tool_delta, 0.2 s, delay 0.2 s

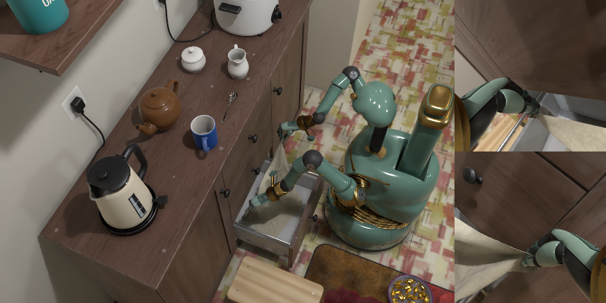R 75 1682 1148, -33 94 -8, -91 -29 28, 0, tips 12 34 106, 17 41 105, 2 39 106. L -68 1767 870, -37 92 11, 81 26 53, 0, tips 11 -36 105, 19 -39 104, 3 -42 108. Camera 2068, -8 84 54, 100 10 0

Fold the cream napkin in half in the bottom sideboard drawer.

R489487546500500500500t502515495i499491496m501495497 L491506530500500500500t503486496i498507497m501508496
